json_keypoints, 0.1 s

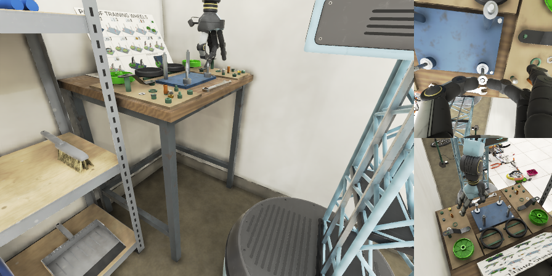R 591 -253 892, 0 0 -100, 0 -100 0, 14, tips 0 -21 158, 30 100 174, 0 17 160, -30 103 173. Base. Camera 146 586 1012, 40 -78 -49, -88 -48 3
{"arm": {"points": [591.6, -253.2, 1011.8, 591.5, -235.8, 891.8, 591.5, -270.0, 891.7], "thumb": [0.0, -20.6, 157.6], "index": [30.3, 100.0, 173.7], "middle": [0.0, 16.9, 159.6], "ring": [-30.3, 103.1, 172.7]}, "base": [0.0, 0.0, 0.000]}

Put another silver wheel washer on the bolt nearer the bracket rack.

{"arm": {"points": [591.7, -253.3, 1008.2, 591.6, -242.9, 888.3, 591.5, -262.9, 888.2], "thumb": [0.0, -18.4, 156.4], "index": [30.3, 99.8, 173.8], "middle": [0.0, 12.6, 157.7], "ring": [-30.3, 102.7, 172.9]}}
